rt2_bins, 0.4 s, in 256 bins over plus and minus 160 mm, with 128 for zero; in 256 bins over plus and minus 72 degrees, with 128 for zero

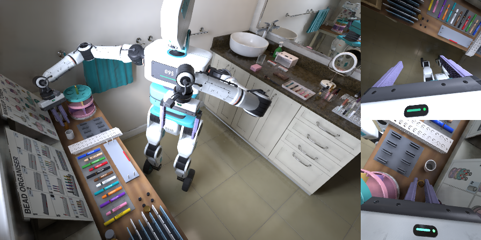R 406 -533 61, 6 34 -94, 99 -16 0, 23. L 407 168 354, 0 0 -100, 0 -100 0, 128. Base. Camera 970 349 961, -70 -22 -68, -39 92 10

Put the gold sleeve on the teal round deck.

0 107 124 206 128 128 128 255 128 128 128 128 128 128 0 128 128 128
